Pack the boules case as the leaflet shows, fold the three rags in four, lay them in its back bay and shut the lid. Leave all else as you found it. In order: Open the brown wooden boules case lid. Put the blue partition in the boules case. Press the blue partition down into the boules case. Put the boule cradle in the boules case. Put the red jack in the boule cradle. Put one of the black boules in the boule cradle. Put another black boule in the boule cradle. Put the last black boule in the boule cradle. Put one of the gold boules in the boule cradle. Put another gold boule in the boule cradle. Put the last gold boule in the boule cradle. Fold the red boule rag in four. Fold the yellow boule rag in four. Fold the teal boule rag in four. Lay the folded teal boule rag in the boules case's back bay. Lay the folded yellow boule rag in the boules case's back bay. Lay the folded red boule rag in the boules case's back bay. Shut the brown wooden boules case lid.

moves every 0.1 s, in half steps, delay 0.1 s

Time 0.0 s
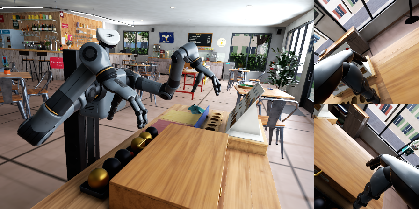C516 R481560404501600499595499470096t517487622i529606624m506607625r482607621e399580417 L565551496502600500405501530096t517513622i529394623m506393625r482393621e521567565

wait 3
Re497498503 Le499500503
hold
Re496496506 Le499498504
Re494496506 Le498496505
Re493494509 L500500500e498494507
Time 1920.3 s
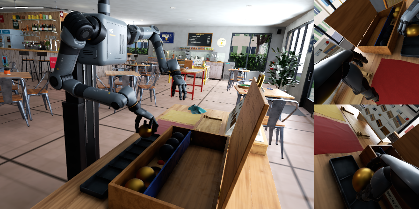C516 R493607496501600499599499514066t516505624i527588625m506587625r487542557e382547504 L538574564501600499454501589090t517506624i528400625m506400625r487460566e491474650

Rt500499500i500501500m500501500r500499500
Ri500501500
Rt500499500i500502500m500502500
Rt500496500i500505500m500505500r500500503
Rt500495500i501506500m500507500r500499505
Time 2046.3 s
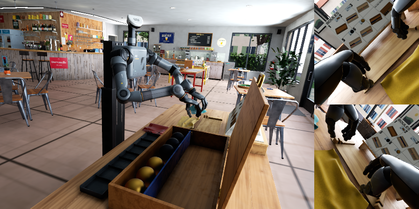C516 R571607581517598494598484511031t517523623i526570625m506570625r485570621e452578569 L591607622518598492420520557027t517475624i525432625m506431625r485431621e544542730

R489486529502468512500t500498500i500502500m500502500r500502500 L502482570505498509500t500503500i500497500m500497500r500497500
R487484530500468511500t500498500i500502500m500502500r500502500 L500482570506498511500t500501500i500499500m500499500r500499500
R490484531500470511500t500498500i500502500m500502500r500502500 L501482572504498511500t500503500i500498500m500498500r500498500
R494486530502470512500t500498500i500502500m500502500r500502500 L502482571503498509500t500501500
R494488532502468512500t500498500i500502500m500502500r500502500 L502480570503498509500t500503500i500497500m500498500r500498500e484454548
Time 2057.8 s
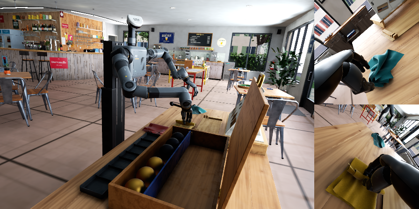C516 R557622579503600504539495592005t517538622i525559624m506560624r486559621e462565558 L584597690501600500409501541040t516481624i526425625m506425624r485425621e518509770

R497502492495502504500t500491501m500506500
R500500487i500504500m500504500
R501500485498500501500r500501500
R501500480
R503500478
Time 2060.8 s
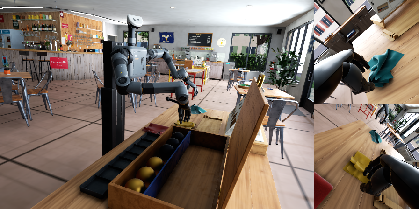C516 R549611560502600500546499589022t517528623i525566624m506566625r486566621e453559549 L584598690501600500409501541040t516481624i526425625m506425624r485425621e518509770

R497482516502508499500
R497482514500508500500
R498482513500508500500
R497482514500508500500
R496484512500506500500
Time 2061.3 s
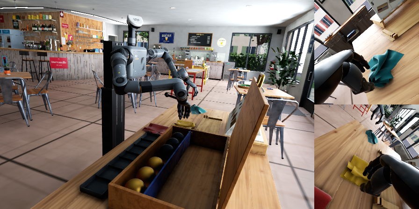C516 R549606564502600500553499585022t517528623i525566624m506566625r486566621e450559548 L584598690501600500409501541040t516481624i526425625m506425624r485425621e518509770

R495486510500504500500
R498490507
R499496503501502502500
hold
hold
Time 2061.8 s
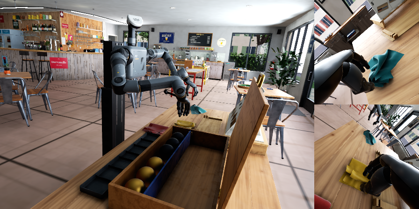C516 R548603566501600500555499583022t517528623i525566624m506566625r486566621e449559548 L584598690501600500409501541040t516481624i526425625m506425624r485425621e518509770

hold
R507502508500498500500t500501500r500499500
R515506518500496500500t500507498i500497499m500498499r500497500
R524510530500494500500t500501500i500499500m500499500
R529512538499490498500t501508498i500496499m500497499r500496500
R533516543499490498500t500498501i500501501m500499501
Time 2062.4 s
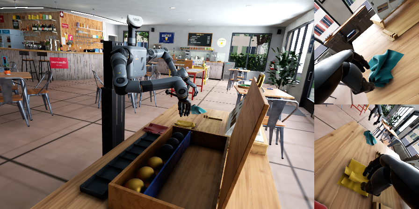C516 R552605570501600500552499585017t517531623i525565624m506565624r486564621e454560550 L584597690501600500409501541040t516481624i526425625m506425624r485425621e518509770

R535516543500490500500t500501501i500498501m500496501r500496500
R535516545500488500500t499500502i500498501m500496501
R535518545500488500500t500503501i500495500m500494500r500496500
R534520541500490500500t500504500i499494500
R529524532499492498500t501510497i499494498m500496498
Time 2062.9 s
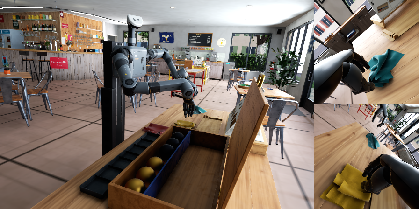C516 R561610582501600500543499590009t517534624i525561625m506559625r486558621e467561557 L584598690501600500409501541040t516481624i526425625m506425624r485425621e518509770

R516532522499494498500t500502500i500498500m500499500
R506540511
R501542504i500501501
R499538498t500499500
R497528499
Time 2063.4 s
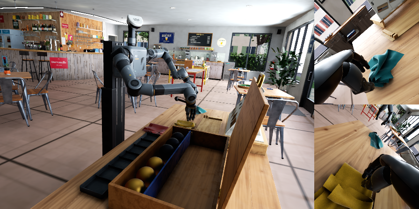C516 R564619586501600500540499592004t517537624i524558625m506557625r487557621e470564561 L584597690501600500409501541040t516481624i526425625m506425624r485425621e518509770

R500518500
R500510500
hold
hold
hold
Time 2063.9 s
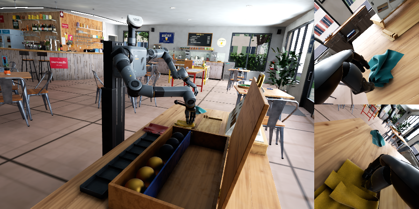C516 R564623586502600500540499592004t517537624i524557625m506557625r487557621e470564561 L584598690501600500409501541040t516481624i526425625m506425624r485425621e518509770

R498498494
R495498487
R493500479
R490500474
R490500474
R489500476
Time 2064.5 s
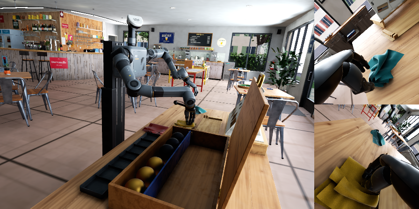C516 R562623581502600500540499592004t517537624i524557625m506557625r487557621e468564560 L584598690501600500409501541040t516481624i526425625m506425624r485425621e518509770

R491500476
R493498475
R491500476
R489500476
R490502474
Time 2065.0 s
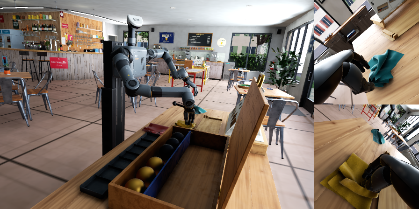C516 R560623575502600500540499592004t517537624i524557625m506557625r487557621e466563558 L584598690501600500409501541040t516481624i526425625m506425624r485425621e518509770

R490502474
R490500474
R490498474
R489500474
R489500474
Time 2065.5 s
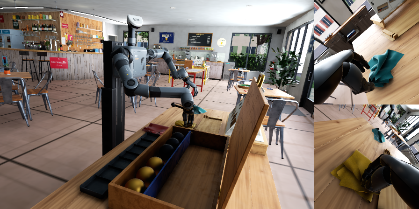C516 R558623568502600500540499592004t517537624i524557625m506557625r487557621e464562556 L584598690501600500409501541040t516481624i526425625m506425624r485425621e518509770

R490498474
R490498474
R491500476
R492498477t500499500m500501500r500501500
R494490483500502500500
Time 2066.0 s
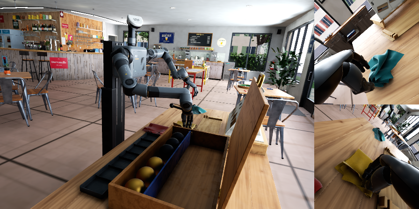C516 R555623561502600500540499592004t517537624i524558625m506557625r487557621e463561554 L584598690501600500409501541040t516481624i526425625m506425624r485425621e518509770

R494482489t500498500i500501500r500502500
R494478494500502500500m500501500
R495476498500504500500t500498500i500502500m500502500r500502500
R496476501
R494476502500504500500i500502500r500502500
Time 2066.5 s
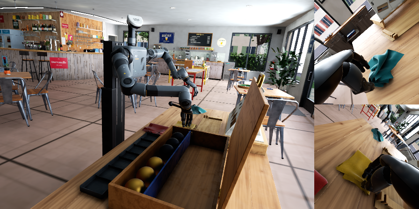C516 R553617559502600500542499591008t517534624i525559625m506559625r486559621e460560552 L584598690501600500409501541040t516481624i526425625m506425624r485425621e518509770

R492478503501506502500t500499500
R491480505500506500500t500499500i500502500m500501500e481492488
R490484508500508500500i500501500
R489486510502510499500t500498500i500501500m500502500r500501500
R489486510502510499500
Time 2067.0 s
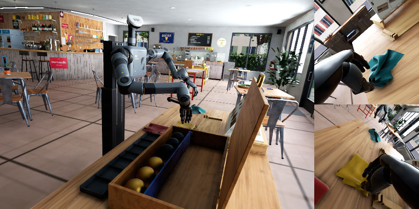C516 R551612560501600500548499588012t517533624i525561625m506561625r486561621e455559550 L584597690501600500409501541040t516481624i526425625m506425624r485425621e518509770

R491486510500508500500i500501500r500501500
R489486510500508500500r500501500
R489486510500510500500t500499500i500501500m500501500r500501500
R489486510500510500500i500501500r500501500
R489486510500508500500t500499500i500501500m500501500r500501500
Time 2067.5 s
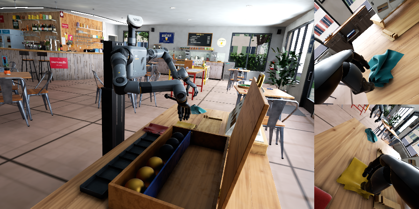C516 R548609563502600500555499583015t517531624i525562625m506563625r486563621e449559548 L584598690501600500409501541040t516481624i526425625m506425624r485425621e518509770

R489488510501508502500t500499500i500501500r500501500
R491488510501510502500t500499500i500501500m500501500r500502500
R491486510500510500500i500501500r500501500
R487484511500508500500t500499500i500501500m500502500r500501500
R489484510500508500500i500501500
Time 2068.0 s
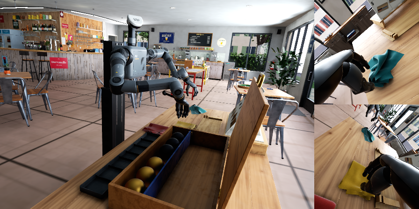C516 R546605565501600500562499578018t516530624i525564625m506564625r486564621e444559547 L584598690501600500409501541040t516481624i526425625m506425624r485425621e518509770

R491488510500508500500
R493492509500506500500
R495494504500504500500
R496496501
hold
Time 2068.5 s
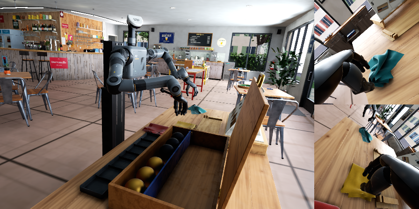C516 R544602567501600500566499575019t516529624i525565625m506565625r486565621e441558547 L584598690501600500409501541040t516481624i526425625m506425624r485425621e518509770

hold
hold
R506498511500502500500t500499500i500501500r500501500 L504500501500504500500
R511498524500504500500 L508500499500512500500
R519496540500506500500 L515500499500520500500
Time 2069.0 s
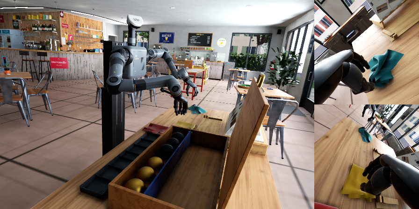C516 R545602570501600500568499574020t516529624i525565625m506565625r486565621e442559547 L585598690501600500410501544040t516481624i526425625m506425624r485425621e518509770

R525496551500508500500t501499500i500501500m500501500r500501500 L521500499500526500500m500501500r500501500
R530494559500510500500 L523500500500530500500
R529496564500510500500t500499500i500501500r500501500 L525500499500532500500t501499500i500501500
R530498566499510498500t500499500 L525500499500532500500
R533496567501510497500t500499500i500501500m500501500r500501500 L525498499500534500500
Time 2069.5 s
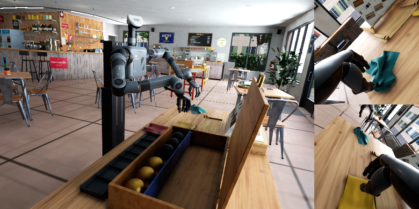C516 R552601585501600499574500568022t517527624i525566625m506566625r486567621e449563551 L590598690500600500426501567039t517481624i526426625m506426624r485426621e521509768

R536496564502510499500t500499500 L525498499500532500500
R538494563500510500500t500499500i500501500m500501500r500501500 L526498497500532500500t500499500r500501500e523488481
R533496562500510500500t500499500 L526500497502532499500
R528494560499510498500t500499500i500501500m500501500r500501500 L526498497502534499500m500501501
R529494562499510498500t500499500 L523500498500534500500m500501501
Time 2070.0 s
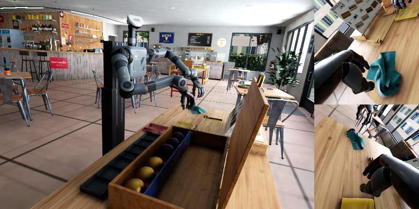C516 R561600602501600500580499560025t517526624i525568625m506567625r486568621e460567558 L597598689500600500449500586038t517480624i526426625m506426625r485426621e527507763

R531494563500510500500t500499500i500501500m500501500r500501500 L521500499500534500500i500501500m500501500
R533496562500510500500t500499500 L519502500500532500500
R533498562500510500500t500499500i500501500m500501500r500501500 L519504495500532500500t500499500r500501500
R531500561499512498500t500499500 L519508493500534500500
R533500561499512498500t500499500i500501500m500501500 L516510492500534500500i500501500m500501500
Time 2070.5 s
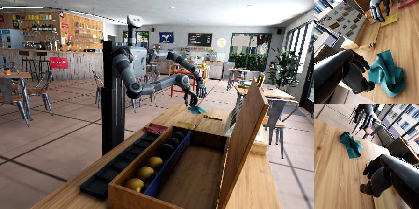C516 R570599619501600499585500552027t517525624i526569625m506569625r485569621e471569567 L602599689501600499478501598036t517480624i526427625m506427625r485427621e533513758

R531504561502514499500t500499500 L516514492500532500500
R531506561502514499500t500499500r500501500 L516516490500532500500t500499500
R533510561499514498500 L517514488500532500500
R534512560499514498500t500499500i500501500m500501500 L517514488500532500500r500501500
R533516561499514498500m500501499 L519514487502534499500
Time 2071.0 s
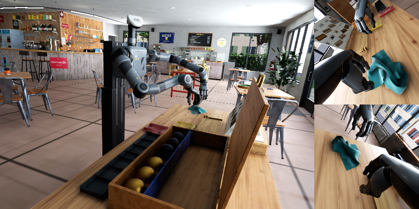C516 R579601635501600499591499541029t517524623i526570625m506570625r485570621e481570580 L606602686500600499508501600034t517479624i526428625m506428625r485428621e540522749

R532518559500514500500t500499500r500501500e535490543 L519516487502532499500i500501500m500501500e529522445
R532518559500514500500e541474530 L519514487500532500500
R532516554499514498500e539474531 L517514489500530500500
R528512547499512498500e529484538 L511514490500526500500
R521508541502510499500t500499500m500501500e519492540 L507510491502520499500t500499500
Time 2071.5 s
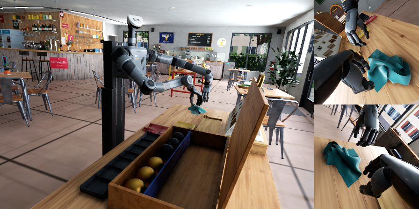C516 R588605650501600499596500529031t516523623i526570625m506570624r485571621e491565591 L611607684500600498536502593033t517479624i526429625m506429625r485428621e547528734

R513506531501508497500e511494530 L506506494502514499500
R507506521e507496521 L505502496500510500500
R503504509500502500500e504500511
hold
L500500500
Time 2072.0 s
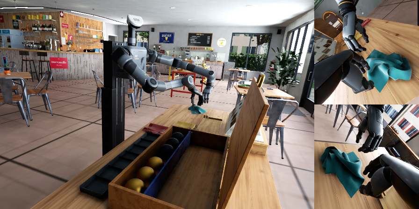C516 R590607655501600499597499525032t516523623i526570625m506571624r485571621e493564596 L612607683500600499543501590033t517478624i526429625m506429625r485428621e549530728

hold
R500502500 L499502498
R499508498500502500500 L499508498500496500500
R499516498500504500500 L501514497500492500500
R499524498500506500500 L504518499500490500500
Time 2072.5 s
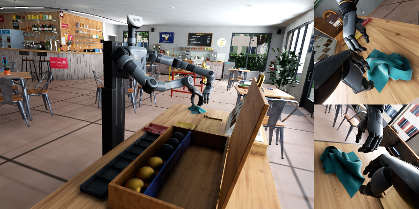C516 R590608654501600499597499523032t516523623i526570625m506571624r485571621e492565596 L612609682500600499541501591033t517478624i526429625m506429625r485428621e548530728

R497528499500508500500 L503522497500488500500
R497528499500510500500 L503524497500486500500
R497528499499510498500 L504524494500486500500
R497530499 L506522494502486499500
R497530499500504500500 L504524492502486499500
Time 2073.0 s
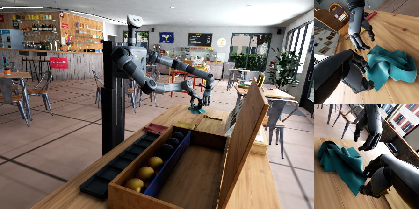C516 R590616654501600499599499516032t516523623i526570625m506571624r485571621e490567599 L613615681499600499529501596033t517478624i526429625m506429625r485428621e548533727

R499528498 L504528492499490498500
R499528498500502500500 L504530494499494498500
R499524498 L503530497
R498520501 L502528499
R499518498 L500524500
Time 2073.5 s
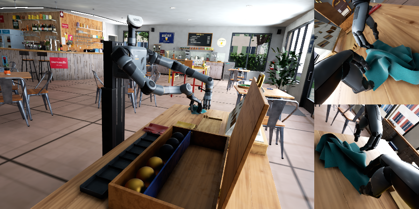C516 R589623654501600499599499515032t516523623i526570625m506571624r485571621e489568601 L614623680500600499524501597033t517478624i526429625m506429625r485428621e548538723

R499516498 L500520500
R498510501 L497516499
R498508501i500501500 L497512499
hold
Rt501500500 Li500499500
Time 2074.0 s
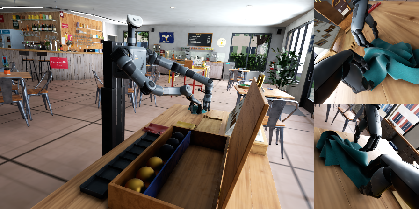C516 R589625654502600499599499515032t516523623i526571625m506571624r485571621e489569601 L614626679501600499524501597032t517478624i526430625m506429624r485428621e548540720

R500508500 Lt499499500
Li500498500
Rt501501501i500498500m500498501r500498500 Li500499500r500503500
Rt501507499i500495499m500499500r500494500 Lt500493499i500503500m500501500r501507500
R502508499t502517496i499490498m500496499 L500508500t501486497i499507499m500504499
Rt503528490i499484495m500492497r500495500 Lt503475493i499513497m500507498
